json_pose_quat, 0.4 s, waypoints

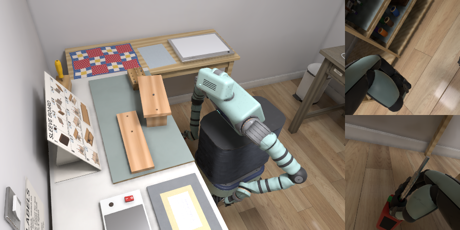R 169 -391 175, 35 -28 -90, -67 -74 -3, 23, tips 12 20 104, 20 54 105, 5 58 105. L 264 319 339, -28 12 -95, -88 38 30, 0, tips 18 -37 68, 15 -39 104, 5 -37 62. Base. Camera 1016 798 1867, -37 -61 -70, -87 48 5
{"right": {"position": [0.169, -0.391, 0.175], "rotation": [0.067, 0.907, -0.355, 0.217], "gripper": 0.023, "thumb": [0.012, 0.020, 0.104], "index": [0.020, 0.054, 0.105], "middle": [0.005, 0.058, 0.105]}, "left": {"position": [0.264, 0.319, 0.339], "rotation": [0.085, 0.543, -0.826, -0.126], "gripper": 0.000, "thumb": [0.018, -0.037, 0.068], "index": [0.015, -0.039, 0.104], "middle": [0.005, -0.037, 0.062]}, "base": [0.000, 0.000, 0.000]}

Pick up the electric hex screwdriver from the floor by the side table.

{"right": {"position": [0.184, -0.384, 0.239], "rotation": [0.111, 0.816, -0.531, 0.202], "gripper": 0.008, "thumb": [0.015, 0.042, 0.097], "index": [0.019, 0.044, 0.101], "middle": [0.006, 0.047, 0.100]}, "left": {"position": [0.264, 0.320, 0.339], "index": [0.014, -0.040, 0.104]}}
